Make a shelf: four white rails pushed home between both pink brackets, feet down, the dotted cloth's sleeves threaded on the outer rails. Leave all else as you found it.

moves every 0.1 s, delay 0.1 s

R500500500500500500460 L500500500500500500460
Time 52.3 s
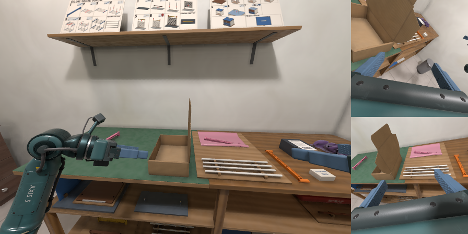C517 R572532303484537592599502517110e628564225 L470554333585537538551463422110e402600285 E521517

R499504501498501500460 L499502501499499502460
R497510502496504500460 L497504502498496505460
R493520505492507501460 L494508503497493509460
R489531507487510501460 L490513504496490514460
R487538508483513501460 L488516506494488517460
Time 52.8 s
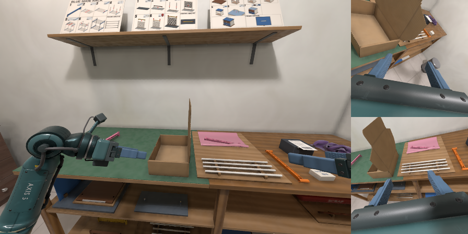C517 R570539304490545589600504509077e627563230 L468556334577547543561466428073e399597285 E521517

R486541508482515501466e487489539 L487517507493487518500
R485542508482515501500e489482533 L486517506493486519500
R485542508482515501500e490478529 L486517505493486520500
R486540507482514501500e487479528 L486516504493487519500
R486538506483514502500e486482526 L486514504494487518500
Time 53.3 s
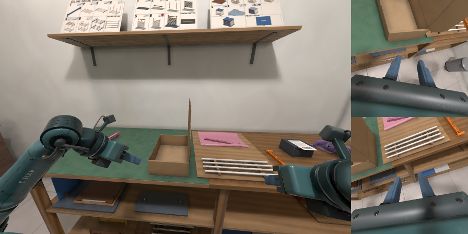C517 R563559309510569571598504483039e621556249 L461564337547573550584482448038e387578289 E521517

R488532505486511502500e488485520 L488511503495489515500
R492522503490508501500e491488514 L492508502497493510500e498477507
R496512501494504500500e495492507 L496505501498497506500e500488505
Re498495502
hold
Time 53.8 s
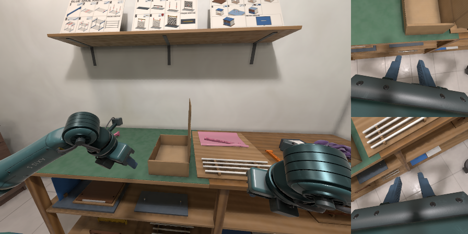C517 R558574311520584551593499464039e615548258 L456570338519585550593500464038e383561293 E521517

L500500500500500500500
hold
hold
E497510
E491535
E484564
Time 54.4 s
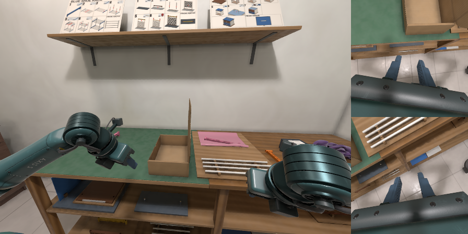C518 R557574311519584551594500465039e615548259 L455570338519585549593500465038e383561292 E521518

E479584
E479583
E485560
hold
hold
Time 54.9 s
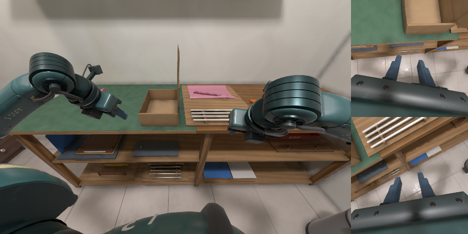C538 R550566318515584553596500473039e612540271 L446562337514585551596500472038e377553285 E516538

hold
hold
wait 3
B500499500
B501497501
B502494502
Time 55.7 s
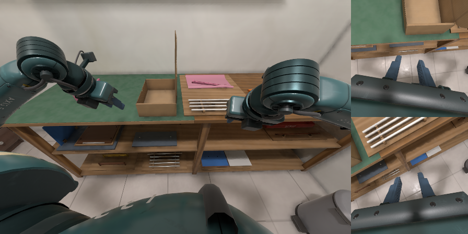C542 R548564320514584553597500475039e611539274 L444561337514585551597500474038e376551284 E515542

B503491503
B503488504
B504486505
B505483506
B506480507
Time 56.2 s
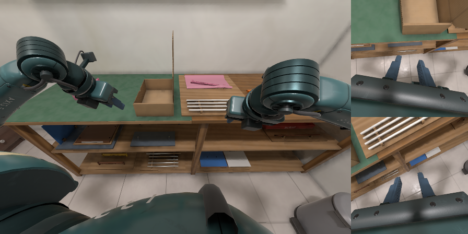C542 R548564320514584553597500475039e610539274 L444561337514585551597500474038e376551284 E515542

B506478507
B507476508
B508474509
B508471510
B509469510
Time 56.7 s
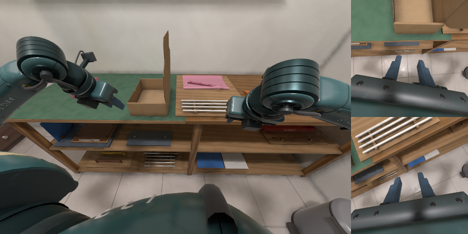C542 R548564320514584553597500475039e611539274 L444561337514585551597500474038e377551284 E515542

R500500500 B509468511
B510467511
B510465512
B511464512
B511462513
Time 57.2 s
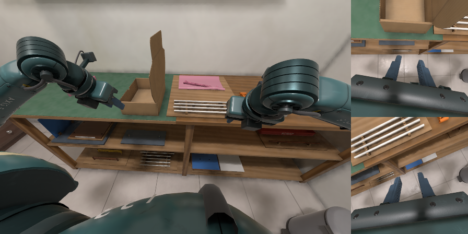C542 R548564320514584553597500475039e609539273 L444561337514585551597500474038e375551284 E515542

B511462513
B511462513
B512461513
B512460513
B511461513
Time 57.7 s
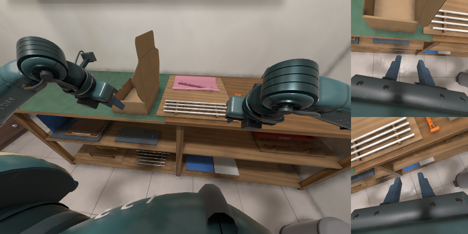C542 R548564320514584553597500475039e609539273 L444561337514585551597500474038e374551284 E515542

B511461513
B512461513
B512462513
B511463513
B510464512
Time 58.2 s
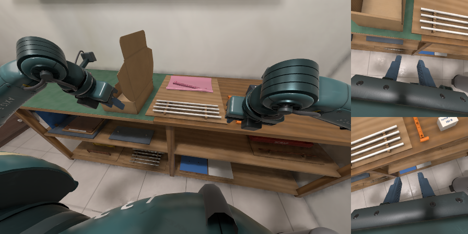C542 R548564320514584553597500475039e609539273 L444561337513585551597500474038e374551284 E515542

B510465512
B510466511
B509468511
B509470510
B508472510
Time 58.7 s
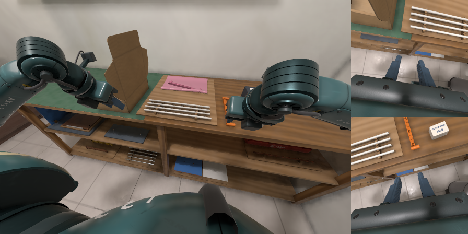C542 R548564320514584553597500475039e609539273 L444561337514585551597500474038e375551284 E515542

B508474509
B507476508
B506478507
B505480506
B505483506
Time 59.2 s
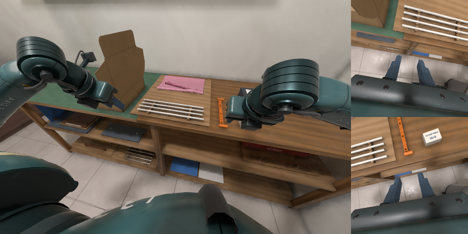C542 R548564320514584553597500475039e610539274 L444561337514585551597500474038e375551284 E515542

B504486505
B503489504
B503492503
B502495502
B501497501
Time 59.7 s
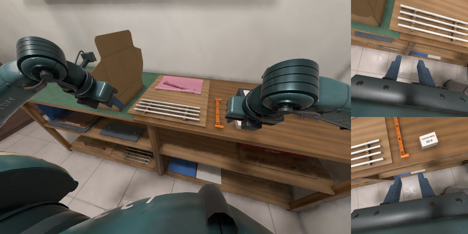C542 R548564320514584553597500475039e611539274 L444561337513585551597500474038e376551284 E515542

hold
hold
hold
B504499500
B514496500
B527492501
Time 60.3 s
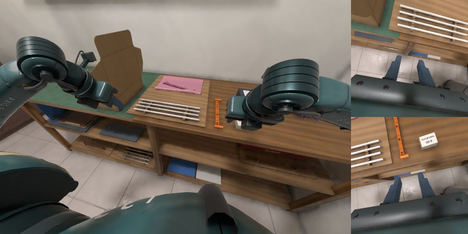C542 R548564320514584553597500475039e611539274 L444561337514585551597500474038e377551284 E515542

B540488501
B550486501
B556484501
B558484502
B557484502
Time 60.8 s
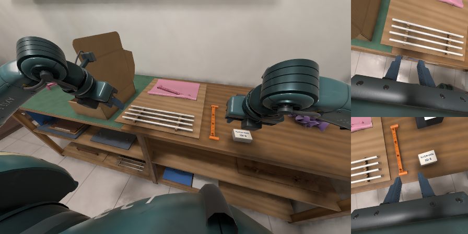C542 R548564320514584553597500475039e613539277 L444561337514585551597500474038e378551287 E515542

B552485501
B544487501
B533491501
B520495501
hold
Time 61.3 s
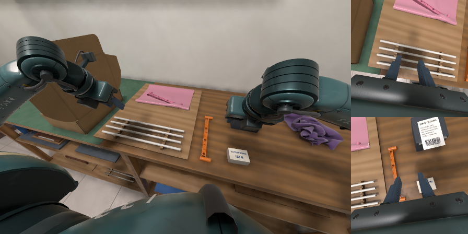C542 R548564320514584553597500475039e611539275 L444561337513585551597500474038e377551285 E515542

hold
hold
hold
hold
hold
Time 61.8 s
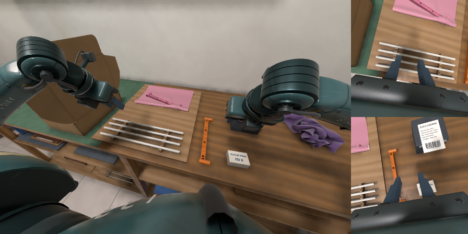C542 R548564320514584553597500475039e611539274 L444561337514585551597500474038e376551284 E515542

R497502506501497500462e500495499 L502505503501500500462
R494504514501494500500e502492499 L505512506
R491507524502490501500e500497501 L510521510502500499500
R487510532503487501500 L514528515504500498500
R485512537504484501500 L515532517504500498500
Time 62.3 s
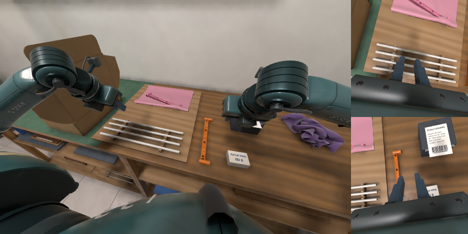C542 R546566326509583555599500483021e611537274 L446566340514584553597500474018e377554284 E515542

R483513539504483501500e493517506 L516533518504500499500
R483513540504482501500e493518506 L516532520504499499500
R483513540504482502500 L515529524504500498500
R482512540505483502500 L512521530
R482512539505483501500 L510514535
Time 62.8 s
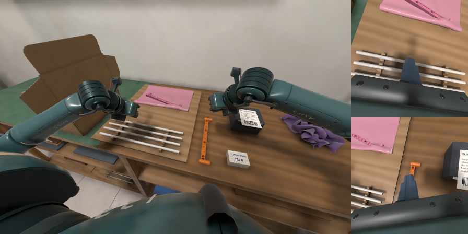C542 R537572347489579560599502514000e607544277 L454583351516580558597500474000e383567287 E515542

R483513539505482501500 L510509539501500500500
R483512539505482501500 L509506541
R483512538504483502500 L508505542
R482513538504483502500 L508505542
R482514536504485501500 L508505542
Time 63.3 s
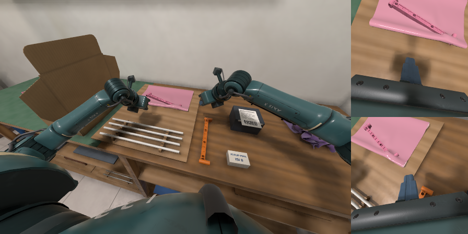C542 R528579368469574559589502545000e598549283 L459589372516579559597500474000e396574297 E515542

R483515534504487501500 L509505542
R483517529503492501500 L508505541
R482521525501496501500 L508505539
R482522522 L507506534
R484520520 L506506528
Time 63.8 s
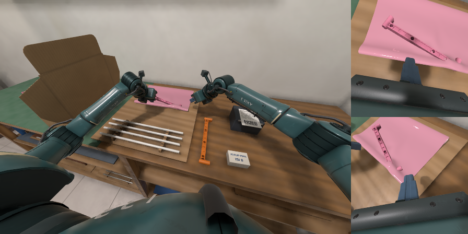C542 R519587384456571556579500562000e581554291 L463592392516579559597500474000e409575308 E515542

R488515515 L504504519
R492510509 L503503512
R496505504
hold
L500499500
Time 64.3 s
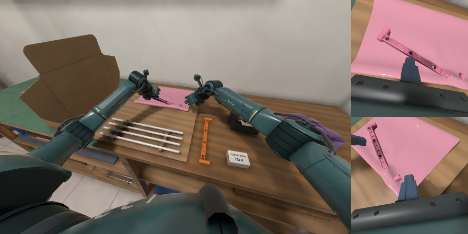C542 R513595393456571555578500562000e569555294 L465595403516579559597500474000e416574312 E515542

hold
R500501500
R500503500 L500503500
R500506500 L499507500
R500509500 L498512499
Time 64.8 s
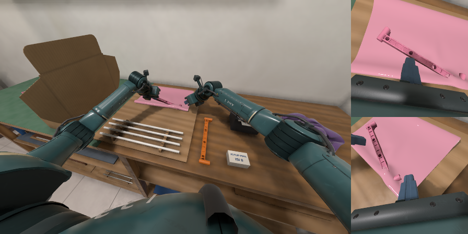C542 R513596393456571555578500562000e569556294 L465596403516579559597500474000e416574311 E515542

R501512500 L498514499
R501511500 L498513498
R500509498 L498510497
R497507490 L496506490
R495507482 L494506482
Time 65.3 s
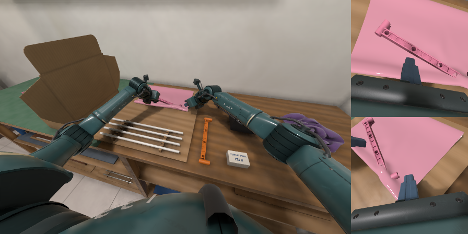C542 R513600392456570556578500562000e568558294 L464601402516578560597500474000e415576310 E515542

R493507475 L492506476
R491507471 L491506472
R491507469 L490506470
R491507469 L490506470
R491507470 L490506471
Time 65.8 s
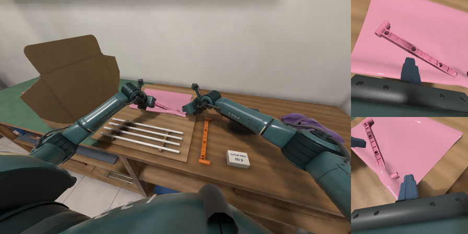C542 R509600379456569557579500562000e580560290 L460601389516578561597500474000e405578302 E515542

R491507469 L490506470
R491507469 L490507470
R492507471 L491507471
R493507476 L492507476
R495507482 L494507482
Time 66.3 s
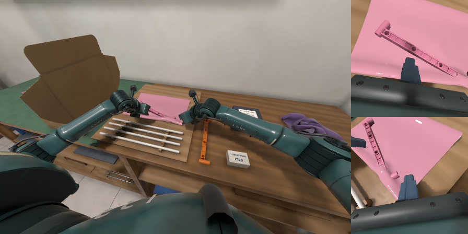C542 R505600365455569557579500562000e587562286 L456601375516577561597500474000e393576293 E515542

R497507489 L496507489
hold
R500507497
hold
L499506498498499501530
L499500499
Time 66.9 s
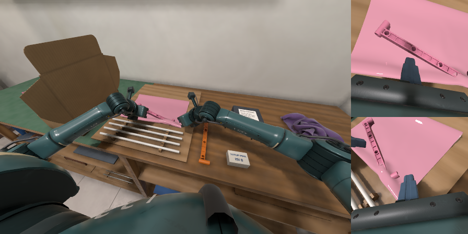C542 R503600361455569557578500562000e588563285 L455601371516578561597500474000e390575290 E515542

L500493499498501500500
L501482500499504501500
L502476501499508502500
L504481502498517503500
L507489502498526505500
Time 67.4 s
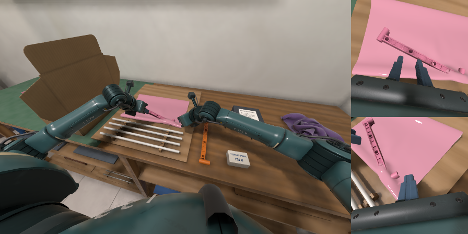C542 R503600361455569557578500562000e588563285 L456593370520579558594502466030e390572292 E515542

L509495502498532506500
L509499502498535506500
L509500502498536506500e510498512
L508501502498536506500e515500516
L507500502499536507500
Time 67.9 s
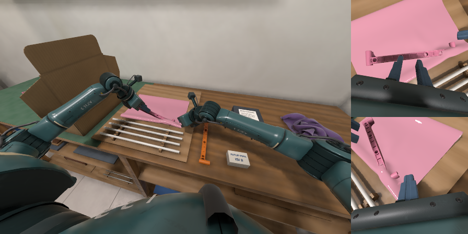C542 R503600361455569556578500562000e588563285 L460592371540585534556507417030e392568297 E515542

L507500501499537507500
L507501501498537507500
L505501502498536507500
L504500502498536507500
L504501501498535507500
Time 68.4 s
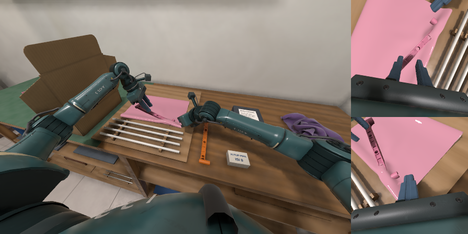C542 R503600361455569556578500562000e588563285 L463591372541591501490506401030e403565309 E515542

L504503501499532506500
L503506502499526505500
L502507501499517503500
L501507500500508502500
L500505500500503501500
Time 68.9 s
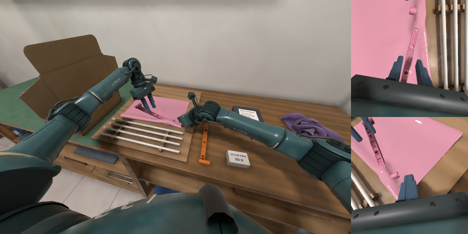C542 R503600361455569556578500562000e588563285 L465594372529594481446500416030e416560318 E515542

hold
hold
L500500501
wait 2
L502506499
R500508498 L504511497500499500500
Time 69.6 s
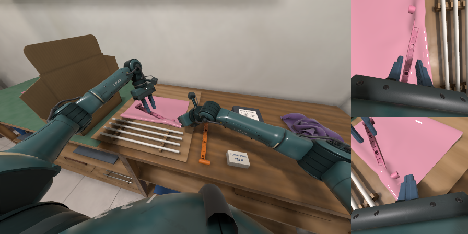C542 R503600361455569556578500562000e588563285 L465595372528594481444500417030e417560318 E515542

L505514497
R500509498 L504513497500500500470
R500510498 L503509498
L501505499
R500511498
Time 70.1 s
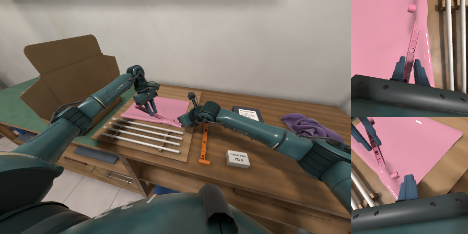C542 R503600361455569557578500562000e588563285 L467600371528594481445500417021e416563317 E515542

L500502501
R500512498
hold
hold
hold
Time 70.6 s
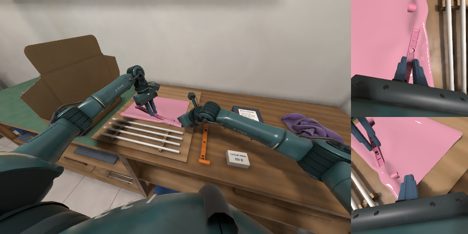C542 R503600361455569557578500562000e588563285 L467600371528594481445500417015e416563317 E515542

L500500501503500498500
L500499502506500496500
L500496503509500494500
L500493503511500492500
L500492503512499491500
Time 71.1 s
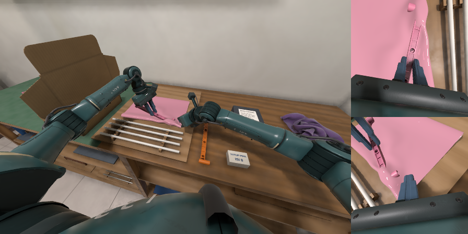C542 R503600361455569557578500562000e589563285 L467600371533594489445510417015e412564315 E515542

L500493503512498491500
L500493503512497492500e482508484
L499492503512497492500
L498491502512496491500
L498491502512496491500
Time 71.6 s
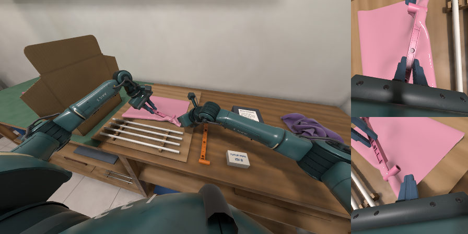C542 R503600361455569557578500562000e588564285 L468596372547587515452539422015e402568307 E515542

L500489502513495491500
L501487503513495491500
L501485503512495491500
L501485502511494492500
L501487502510495493500
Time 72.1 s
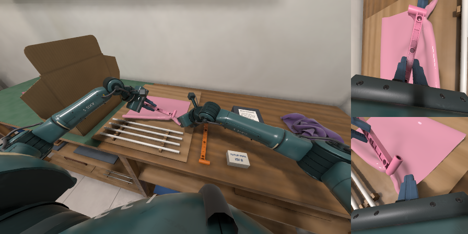C542 R503600361454569557578500562000e588564285 L469590373555574538464562431015e393570297 E515542

L501488503508496494500
L501496501
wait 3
R502512499
hold
hold
L500502501
